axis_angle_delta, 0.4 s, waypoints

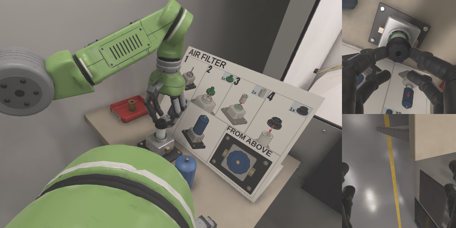R 442 -117 998, 34 8 -94, 92 21 34, 126, tips 18 -74 147, 18 74 147, -18 74 147, -18 -74 147. L 565 228 1001, 0 1 -100, -62 79 1, 23, tips 18 19 147, 18 -20 147, -18 -19 147, -18 20 147. Base. Camera 360 -178 1338, 40 71 -58, 90 -43 8

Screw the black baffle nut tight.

right position: 0.0 0.0 0.0; thumb: 0.0 0.0 0.0; index: 0.0 0.0 0.0; middle: 0.0 0.0 0.0; ring: 0.0 0.0 0.0
left position: 0.2 -0.3 0.0; rotation: 0.00 0.01 -1.00 13.0; gripper: 0.7; thumb: 0.0 -0.7 -0.2; index: 0.0 1.1 -0.4; middle: 0.0 1.2 -0.3; ring: 0.0 -1.1 -0.3
base: 0.0 0.0 0.0
